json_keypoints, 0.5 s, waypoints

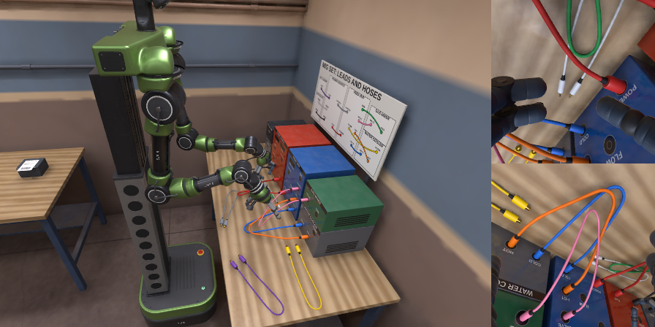R 437 -281 261, 22 22 -95, -71 70 0, 126, tips 0 -75 146, 12 74 147, -12 74 147. L 557 76 159, 15 -15 -98, 92 37 8, 39, tips 0 27 129, 12 -29 131, -12 -29 131. Base. Camera 164 -1067 1061, 19 80 -56, 98 -20 4
{"right": {"points": [410.5, -307.3, 375.5, 488.9, -332.4, 261.7, 384.9, -229.8, 261.2], "thumb": [0.0, -75.3, 145.7], "index": [11.5, 73.9, 146.6], "middle": [-11.5, 73.9, 147.0]}, "left": {"points": [539.4, 94.5, 276.1, 584.0, 86.9, 161.1, 529.6, 65.0, 156.5], "thumb": [0.0, 27.2, 129.0], "index": [11.5, -28.9, 130.9], "middle": [-11.5, -28.6, 130.6]}, "base": [0.0, 0.0, 0.000]}

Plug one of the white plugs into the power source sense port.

{"right": {"points": [410.5, -307.6, 375.4, 488.9, -332.7, 261.5, 385.0, -230.1, 261.0], "thumb": [0.0, -75.4, 145.6], "index": [11.5, 74.0, 146.5], "middle": [-11.5, 73.8, 147.1]}, "left": {"points": [576.0, 7.0, 204.1, 606.4, -1.7, 85.8, 558.8, -14.8, 84.8], "thumb": [0.0, 22.3, 127.6], "index": [11.5, -23.9, 129.7], "middle": [-11.5, -23.7, 129.5]}, "base": [0.0, -0.1, 0.000]}
